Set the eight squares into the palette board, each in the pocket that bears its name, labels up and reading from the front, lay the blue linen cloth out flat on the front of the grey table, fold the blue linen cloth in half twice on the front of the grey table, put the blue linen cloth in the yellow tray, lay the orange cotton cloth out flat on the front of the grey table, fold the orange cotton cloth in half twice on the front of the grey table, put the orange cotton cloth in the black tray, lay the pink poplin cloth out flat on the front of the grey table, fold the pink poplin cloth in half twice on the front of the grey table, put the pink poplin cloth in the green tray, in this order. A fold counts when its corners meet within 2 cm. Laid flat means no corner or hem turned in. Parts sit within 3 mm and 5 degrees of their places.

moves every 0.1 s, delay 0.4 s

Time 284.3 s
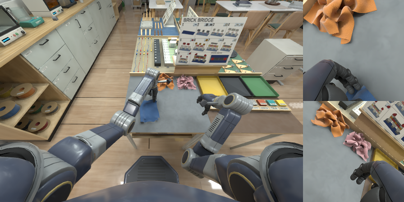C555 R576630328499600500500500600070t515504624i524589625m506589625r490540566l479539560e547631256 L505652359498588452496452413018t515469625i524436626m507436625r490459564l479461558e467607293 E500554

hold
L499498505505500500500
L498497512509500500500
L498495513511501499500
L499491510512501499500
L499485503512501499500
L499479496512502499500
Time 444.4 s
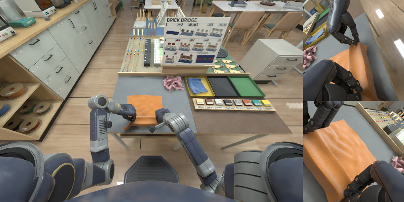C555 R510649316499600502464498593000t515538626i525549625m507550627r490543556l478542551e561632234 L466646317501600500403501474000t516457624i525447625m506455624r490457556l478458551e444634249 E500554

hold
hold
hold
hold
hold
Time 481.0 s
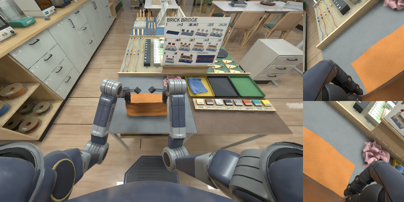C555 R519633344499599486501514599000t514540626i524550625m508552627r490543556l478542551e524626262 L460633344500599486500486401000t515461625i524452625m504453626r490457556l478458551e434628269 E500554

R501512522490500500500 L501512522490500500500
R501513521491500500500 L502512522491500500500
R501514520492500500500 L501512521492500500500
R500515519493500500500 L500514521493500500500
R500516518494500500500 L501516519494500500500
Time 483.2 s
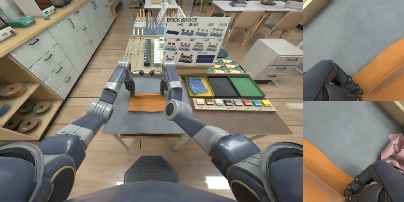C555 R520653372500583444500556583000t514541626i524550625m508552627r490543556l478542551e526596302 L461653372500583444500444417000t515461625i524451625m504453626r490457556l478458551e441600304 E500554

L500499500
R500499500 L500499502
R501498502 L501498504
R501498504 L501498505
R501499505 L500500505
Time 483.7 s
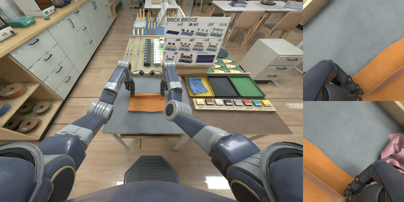C555 R520653372500583444500556583000t514541626i524550625m508552627r490543556l478542551e526597301 L461653372500582443500443418000t515461625i524451625m504453626r490457556l478458551e441601304 E500554

R501500505 L500503504
R501502503 L500503504
R500502502 L499504503
R501501501 L499503501
R501500500 L500501501
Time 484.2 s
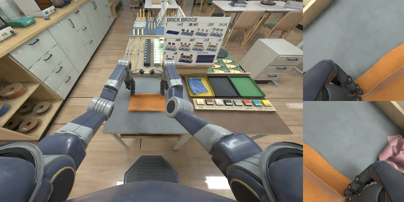C555 R520653374500583444500556583000t514541626i524550625m508552627r490543556l478542551e527594304 L461653375500582443500443418000t515461625i524451625m504453626r490457556l478458551e442597306 E500554

hold
R500500499
hold
hold
hold
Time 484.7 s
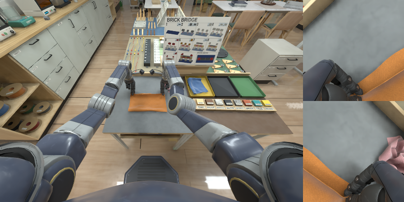C555 R520654376500583444500556583000t514541626i524550625m508552627r490543556l478542551e529591306 L461655377500582443500443418000t515461625i524451625m504453626r490457556l478458551e444594308 E500554

hold
hold
L500499497
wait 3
R501497499t502519494i497492497m498491495r500500501l500500501 L500497499t501484494i498505498m501506496r500501501l500500501
R501495500t501505497i499503499m499502497r500499502 L500496500t501496497i500495500m502495498r500502503l501502502
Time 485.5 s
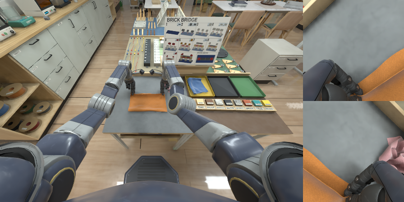C555 R520654376500583444500556583000t514541626i524550625m508552627r490543556l478542551e529591306 L461655377500583444500444417000t515461625i524451625m504453626r490457556l478458551e443595308 E500554

R501495501t501489499i500513501m499514499r500498505l501498505 L500495502t500510500i501484501m502483500r500501505l501503507
R501496503t501484499i500518500m499516499r500498508l501498507 L500495503t500514500i501481500m501484500r500501505l500502504
R500496505t500482499i499515499m499513499l501498506 L501495505t500515500i500484499m501484500l500501503
R501496505t500491499i499508499m500506499r500499505l500499504 L501496505t500507500m500492500r500500502l500500502
R501497502t500497500m500501500r500500502l500500502 L501496505i499497500r500500502
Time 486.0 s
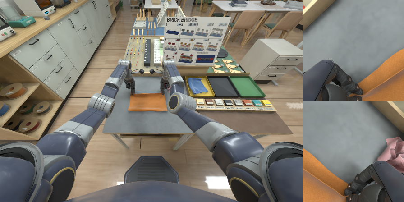C555 R520653377500583444500556583000t514541625i524553626m507555626r490542557l478542552e529590306 L461654377500582443500443418000t515461624i524449626m505449625r490458558l479459552e443594308 E500554

Rr500500501l500500501 L500497504r500500502l500500502
L499497501r500500502
Ll501500501
Lr500501501
Lr500501501
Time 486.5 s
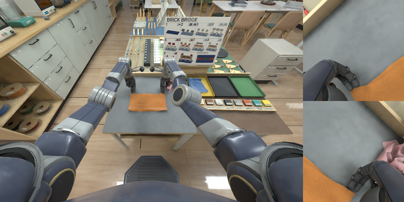C555 R520652380500583444500556583031t515524624i523570625m506570625r490540566l479539560e533583310 L461652381500582443500443418030t515476624i524430626m506431625r490459563l478461558e446587311 E500554

Lr500501501
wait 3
L501499496
hold
L500498497
hold
R500497497501499500500 L500497497501500500500
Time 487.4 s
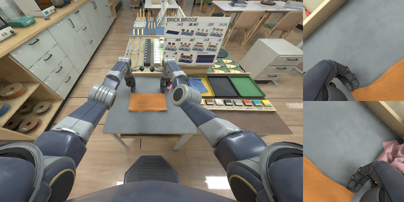C555 R520652380500583444500556583030t515524624i523570625m506569625r490540566l479539560e533583310 L460652382500582443500443418030t515476625i523430626m506431625r490460566l479461559e447584312 E500554

R499494496503498501500 L501495496502500500500
R497491492505495501500 L501493495504500500500
R496486489507492500500 L500488493506500500500
R495485487508490501500 L501487489507500500500
R495489487509489502500e485522479 L503488486508500500500e486526484
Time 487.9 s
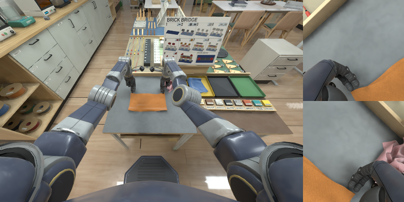C555 R520652380500583444500556583030t515524624i523570625m506569625r490540566l479539560e532584310 L461652381500583444500444417030t515476625i523430626m506431625r490460566l479461559e446586312 E500554

R497493488508487502500 L504491486508499500500
R498496491506486503500 L504494489508499500500
R498499493505486503500 L503497491508498501500
R498500493505487503500 L503499491508498501500
R497500492505486504500 L503500490508498500500
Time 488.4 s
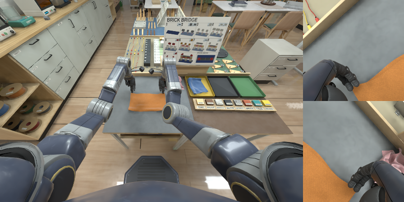C555 R518646376506590457485543589030t515524624i523570625m506569625r490540566l479539560e522599298 L462647378500589454500454411030t515476625i523430626m506431625r490460566l479461559e439601304 E500554

R497501491505486504500 L504501489508498500500
R498501491505486504500 L504501488508498500500
R497500492505486504500 L505502488508498501500
R497501492505486503500 L504502490508498501500
R497502491505487503500 L504502491508498500500
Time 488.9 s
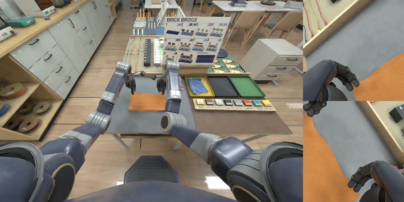C555 R516646372510595470460532586030t515524624i523570625m506569625r490540566l479539560e521606292 L463645373500595469503469405030t515476625i523430626m506431625r490460566l479461559e436611294 E500554

R497501491505487504500 L504503491508498500500
R498502491505486504500 L504504490508498500500
R498502492505486504500 L504506490507498501500
R499503494505486504500 L503510489505499501500
R498506493505487504500e502504496 L503513491504500500500
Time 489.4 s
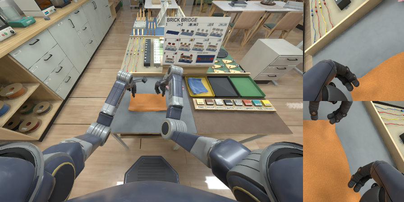C555 R515647369511598482437521575030t515524624i523570625m506569625r490540566l479539560e522612287 L465647369501599484507484402030t515476625i523430626m506431625r490460566l479461559e435620284 E500554

R496512491505487504500 L503514493503500500500
R495516491504488505500 L502513495503500500500
R497519492503490505500 L501512496503500500500
R499517495502493504500 L500509496503500501500
R500512496501495503500 L501506497
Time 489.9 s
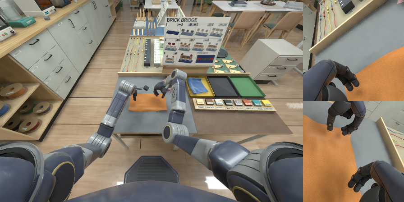C555 R513649365507600494418509557030t515524624i523570625m506569625r490540566l479539560e524615284 L467652364500600496510496401030t515476625i523430626m506431625r490460566l479461559e436626274 E500554

R500506498 L501503498
hold
R500502499500500500500
hold
hold
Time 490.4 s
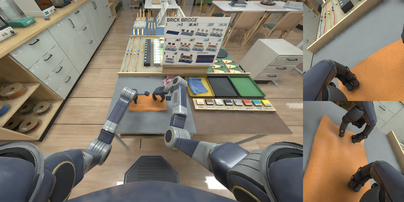C555 R511657362500600500409500542030t515524624i523570625m506569625r490540566l479539560e526619280 L467657363500600501510501400030t515476625i523430626m506431625r490460566l479461559e437629268 E500554

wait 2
L500501501
Li501501499
hold
Rt500501500 L500501500
hold
Lt500500499
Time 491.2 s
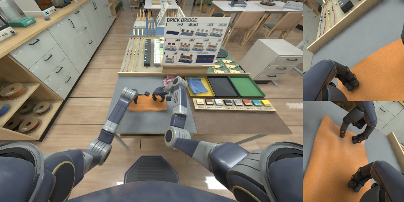C555 R511658363499600500409499542030t515524624i523570625m506569625r490540566l479539560e527619281 L468658363500600501510501400030t515476625i523431626m506431625r490460566l479461559e437629268 E500554

R501502495500502500500 L501501500501502500500
R501502491500505500500 L501501500501505500500i499499501
R501503488500507500500 L502501500500507500500t500498500m500501500
R502502487500508500500 L503501500500508500500t501492499i499502500m500503499r500500499l500500499
R502502486499509500500t502498500 L503501500500509500500t501486497i500505498m500506498r500500497l500500497
R501501485499510500500 L504501500500510500500i500505499
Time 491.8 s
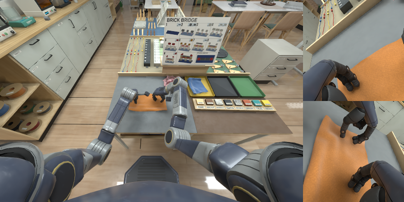C555 R511658362499600500410499544029t514525624i523570625m506569625r490540566l479539560e526619280 L468658363500600501508501400030t515477624i524431625m506431625r490460566l479461559e437629269 E500554

R501501483500511500500 L504500500500511500500t500496500i500503500m500502500r500500497l501500497
R501502482500511500500t502498501m500501500 L505500500500511500500t499511503i501495502m500495502r500500502l500500502
R500501481499512500500 L506500500500511500500i501493502m500494502r500500502
R501501480499512500500t502498501 L506501500500512500500i501492501r500499503
R501502481500513500500e507509474 L507501499500512500500t500505501r500500502l500500502e493497504
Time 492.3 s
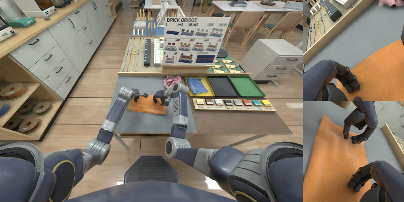C555 R512658355500600501418499558029t515525624i523570625m506569625r490540566l479539560e527624270 L470658364500600501491501400012t516464621i523436624m506436623r490460563l479461556e436629268 E500554

R500502482500513500500t501498500 L507502499500513500500t500505501i500495501
R499503481499513500500t501497500m500499500 L508502499500513500500i500496501
R499503480499514500500 L509502498500514500500
R498503480500515500500 L510501498500514500500t501504500
R498502479500515500500t501497501 L510501498499514500500i501497500
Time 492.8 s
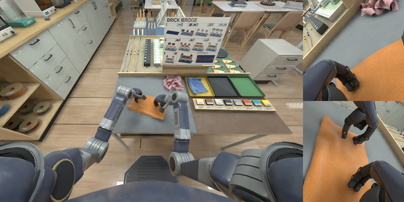C555 R512658346500600501433499574030t515525624i523570625m506570625r490540566l479539560e530630257 L473658364500600501469501405028t515474624i524430625m506431625r490460566l479461559e434628270 E500554

R497501479499514500500 L510501498499514500500
R496500480499514500500 L510501498500514499500i501498500
R496501481500515500500 L511501497500514499500
R496501481500515501500 L511501496500514500500t501501500
R496501482500514501500 L512501495500515500500t501500500
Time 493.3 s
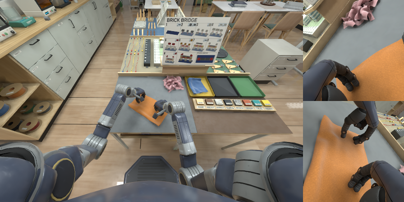C555 R511658336500600501455499589030t515525624i523570625m506569625r490540566l479539560e540633244 L477658364500600501445500416032t515477624i524430625m506431625r490460566l479461560e432626274 E500554

R495501482500514500500 L512501495500514500500i500499500
R494501483500515500500 L512500495500514500500t500499501i500500501
R494500484500515500500t500498500 L512500494500514500500
R494500485500514500500 L513500493500513500500
R494500485500513500500 L513500493500513500500t501499500i499500500
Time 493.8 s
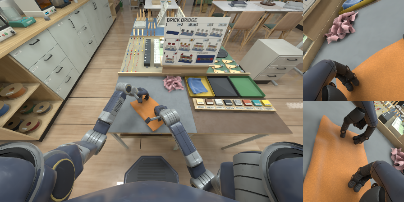C555 R508658326499600501480499598030t516524625i523570625m506569625r490540566l479539560e552634238 L483658362501600501425501434033t515478624i524429625m506431625r490460566l479461560e431624278 E500554

R494501486500513500500 L512501493500513500500t501498500
R494501487500512500500 L511501492500512500500t501498499
R493501488500512499500 L511501492500512500500i500500499
R493502489500511499500t500498501 L511501493500511500500
R493502489499510500500 L510500493500511500500
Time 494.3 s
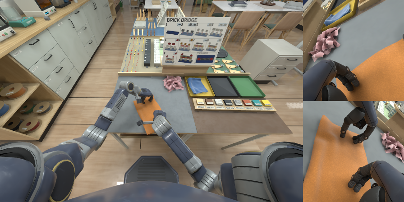C555 R505658318499600501506499600031t515524624i523570625m506569625r490540566l479539560e556633238 L490658359500600501411501455031t515477625i524430626m506431625r490460566l479461560e431621282 E500554

R494502489499510500500 L510500493499510500500
R494502491500510500500 L509501494500509500500
R495502492500509500500 L509501494500509500500
R496502492500507500500 L508501494500508500500
R496502493500506500500 L507501495500507500500i501500501
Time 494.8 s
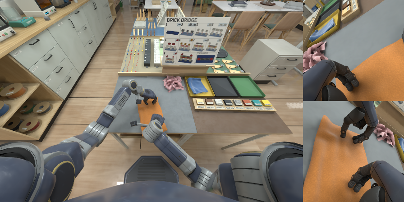C555 R502658312500600501527499596029t515525624i523570625m506569625r490540566l479539560e553634239 L496658356500600501403501475030t515475624i523430625m506431625r490460566l479461560e432619286 E500554

R498502496500504500500t501496500 L504500496m501499500
R499502498500502499500
hold
Rt501496501m500501500 Lt499500500
Lm499500500
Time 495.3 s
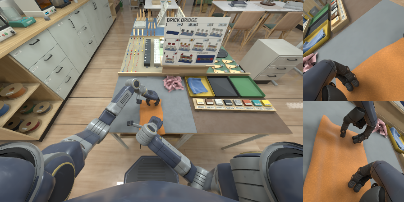C555 R499658309499600501541499591029t515525625i523570625m506569625r490540566l479539560e549634240 L500658353500600501401500490030t515476624i524431625m506431625r490460566l479461560e434617289 E500554

R499502498 L500501498500501500500
R499502496500501500500 L501501497500502500500
R499502495500502500500 L502501496
R498502495t500495501 L502501496500502500500
R498502496499501500500 L501501496t501500500i499499500
hold
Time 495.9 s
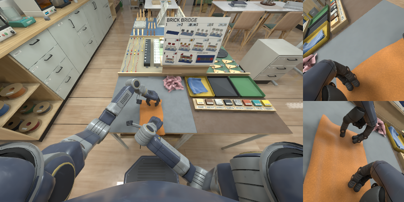C555 R499658309500600501542499591030t515525624i523570625m506569625r490540566l479539560e548634240 L500658353501600500400501491030t515476624i524431626m506430625r490460566l479461560e434617289 E500554

R500502499500500500500
Li500499500
Rt499496500
L500501500t500501501
Li501499500e511504496
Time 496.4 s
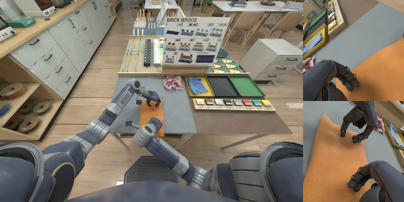C555 R499658307500600501545500589031t516524625i523570625m506570625r490540566l479539560e547634240 L501658351501600500400501493030t515475624i523431625m506430625r490460566l479461560e434617288 E500554

Le519508493
Rt500502500i500499500m500498500 Lt500501500e520508492
Rt500507499i500497500m500496499r500500498l500500498 Le519507493
Rt501512497i500495499m500494498r500500497l501500497 Li500501500e519505493
Rt500510498 Le520504494
R500501500t500503500m500498500r500500497l501501497 Le520503494
Rt500498501i500499500m500501501r500500497 Le519503495
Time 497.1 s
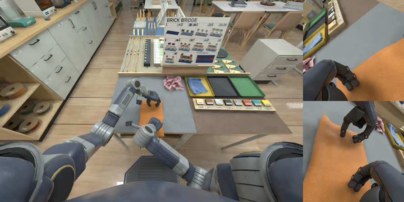C555 R499658307500600501545499589030t515524624i523569625m506569625r490540566l479539560e548634240 L501658351501600500400501493030t515476625i524430625m506430625r490460566l479461560e440620286 E500554

Rt500496501l500500498 Li499500500e519502495
Rr500501498l500501499 Le519500496
Rt499496501r500501500 Le519499496
Rr500500501l500500501 Le520499496
Rm500501501r500500502l500499502 Le520498497
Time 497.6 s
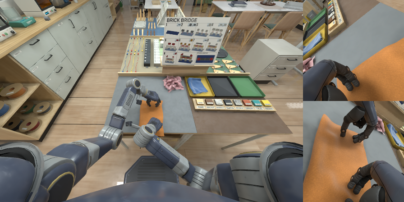C555 R499658307500600501545499590017t516534623i523567625m506564624r490541561l479540555e548634240 L501658351501600500400501493030t515476625i524431625m506430625r490460566l479461560e451622282 E500554

Rt500497501i500500501r500500502l500499502 Le520497497
Rr500500502l500500502 Le520495498
R500498499 L500498499
R500494498i500499500r500500502l500500501 L500494499i501500500e508497501
R501486496 L498486498
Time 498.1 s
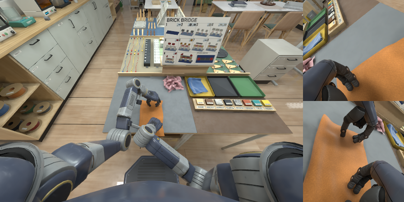C555 R499658307500600501544499590020t515531623i523567625m506565625r490541561l479540555e548634240 L501658352501600500400501493030t515476624i523431625m506430625r490460566l479461560e461622280 E500554

R504479494t500496500i500502500m500504500r500500502l500500502 L496477495
R506479494502497500500t500496500i500503500 L493477492500498499500t500499500
R507485494505492499500r500499501l500500501 L490483489501494497500
R507492494507489498500 L487489485502490494500
R507495494507488498500 L486492481502488493500
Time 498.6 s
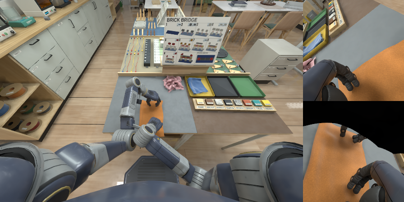C555 R499655306500600500544500590022t515529624i523566626m506565625r490541564l479540558e547634240 L500655351501600500400501493031t515476625i524431625m506430625r490460566l479461560e467620279 E500554

R507495493507488499500 L485493479502487493500
R506494493508488499500 L485494478502487493500
R507494493508488499500 L485494478502487493500
R507496492508488499500 L484495478502487493500
R508498492508488499500 L485495477502487492500
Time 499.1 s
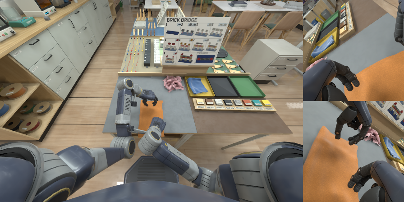C555 R503648304501600509531491595029t515525624i523569626m506569625r490540566l478540559e556634239 L495646344508600503402509480030t515475625i524431625m506430625r490460566l479461560e465625271 E500554

R507498492507488499500 L486495475502487492500
R507498492507488499500 L487496473503488493500
R506499491508488499500 L489499472505489493500
R506499492509489499500e533481498 L492502472507489493500
R506499492509490501500 L495504472507489493500
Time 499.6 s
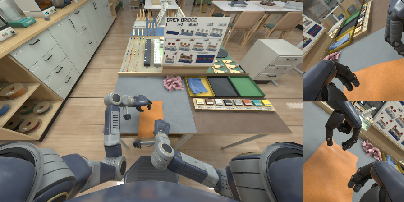C555 R507645301499597524508476597029t515525624i523569626m506569625r490540566l478540559e575629239 L487643333520597511413523457030t515475625i524431625m506430625r490460566l479461560e455633251 E500554

R506500491509490503500 L497505472507489493500e450473447
R505502492510490503500 L499506472508489493500
R504504492510490503500e525478500 L500505471508490493500
R504505491510490503500e521479494 L499505470508489492500
R504505491510490503500 L499505470508489492500
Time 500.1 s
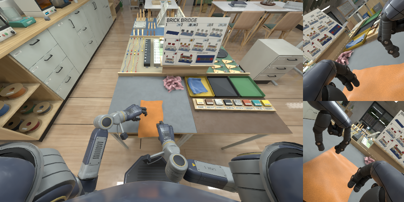C555 R510644297494592538487461591029t515525624i523569626m506569625r490540566l478540559e594620240 L482643319529592526428539443030t515475625i524431625m506430625r490460566l479461560e430629222 E500554

R503505492510490503500 L497507470508489493500
R502505493509491503500 L496508472507489494500e452467511
R502505494508491503500e510487502 L496507475506490494500
R503504494506493503500e507490496 L498504480506492495500
R503502496504496502500e504494494 L500502486504494497500
